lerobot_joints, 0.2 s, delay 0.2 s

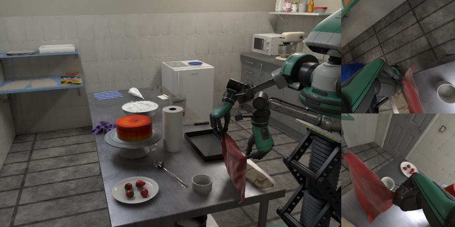R joints 56 31 -48 102 44 -81 43, 540 -53 1063, -4 17 -99, 98 20 0, 0, tips 15 39 125, 20 52 126, 4 51 127, -13 47 122, -28 49 109. L joints 75 34 -61 79 73 -109 140, 545 161 1062, 7 -57 -82, 18 -80 57, 0, tips 16 -42 125, 22 -51 126, 3 -48 125, -13 -47 121, -27 -49 109. Torso joints 344. Base. Camera 1152 1011 1594, -31 -89 -34, -94 33 -1
{"right_j1.pos": 56.4, "right_j2.pos": 30.5, "right_j3.pos": -48.1, "right_j4.pos": 101.8, "right_j5.pos": 44.2, "right_j6.pos": -80.7, "right_j7.pos": 42.7, "right_grip.pos": 0, "right_thumb_x.pos": 14.5, "right_thumb_y.pos": 38.9, "right_thumb_z.pos": 124.7, "right_index_x.pos": 19.5, "right_index_y.pos": 51.8, "right_index_z.pos": 126.0, "right_middle_x.pos": 4.3, "right_middle_y.pos": 50.6, "right_middle_z.pos": 127.2, "right_ring_x.pos": -12.6, "right_ring_y.pos": 47.4, "right_ring_z.pos": 121.8, "right_little_x.pos": -27.9, "right_little_y.pos": 49.3, "right_little_z.pos": 109.1, "left_j1.pos": 75.2, "left_j2.pos": 34.3, "left_j3.pos": -61.5, "left_j4.pos": 79.2, "left_j5.pos": 73.1, "left_j6.pos": -108.6, "left_j7.pos": 139.9, "left_grip.pos": 0, "left_thumb_x.pos": 16.1, "left_thumb_y.pos": -41.7, "left_thumb_z.pos": 124.8, "left_index_x.pos": 22.2, "left_index_y.pos": -51.2, "left_index_z.pos": 125.9, "left_middle_x.pos": 3.5, "left_middle_y.pos": -48.0, "left_middle_z.pos": 125.4, "left_ring_x.pos": -12.8, "left_ring_y.pos": -47.3, "left_ring_z.pos": 121.1, "left_little_x.pos": -27.1, "left_little_y.pos": -49.1, "left_little_z.pos": 109.2, "t1.pos": 344.0, "forward.pos": 0.0, "left.pos": 0.0, "turn_left.pos": 0.0}

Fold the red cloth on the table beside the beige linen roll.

{"right_j1.pos": 57.2, "right_j2.pos": 30.8, "right_j3.pos": -47.4, "right_j4.pos": 104.9, "right_j5.pos": 45.0, "right_j6.pos": -83.8, "right_j7.pos": 44.5, "right_grip.pos": 0, "right_thumb_x.pos": 17.2, "right_thumb_y.pos": 58.5, "right_thumb_z.pos": 117.4, "right_index_x.pos": 19.4, "right_index_y.pos": 39.1, "right_index_z.pos": 120.9, "right_middle_x.pos": 4.8, "right_middle_y.pos": 41.5, "right_middle_z.pos": 122.4, "right_ring_x.pos": -12.6, "right_ring_y.pos": 47.3, "right_ring_z.pos": 121.8, "right_little_x.pos": -27.8, "right_little_y.pos": 49.3, "right_little_z.pos": 109.1, "left_j1.pos": 78.0, "left_j2.pos": 37.5, "left_j3.pos": -64.2, "left_j4.pos": 83.1, "left_j5.pos": 77.6, "left_j6.pos": -108.8, "left_j7.pos": 142.2, "left_grip.pos": 0, "left_thumb_x.pos": 16.7, "left_thumb_y.pos": -59.8, "left_thumb_z.pos": 117.8, "left_index_x.pos": 20.0, "left_index_y.pos": -37.5, "left_index_z.pos": 119.9, "left_middle_x.pos": 4.1, "left_middle_y.pos": -43.5, "left_middle_z.pos": 123.3, "left_ring_x.pos": -12.8, "left_ring_y.pos": -47.8, "left_ring_z.pos": 121.1, "left_little_x.pos": -27.5, "left_little_y.pos": -49.4, "left_little_z.pos": 109.2, "t1.pos": 344.6, "forward.pos": 0.0, "left.pos": 0.3, "turn_left.pos": 0.0}
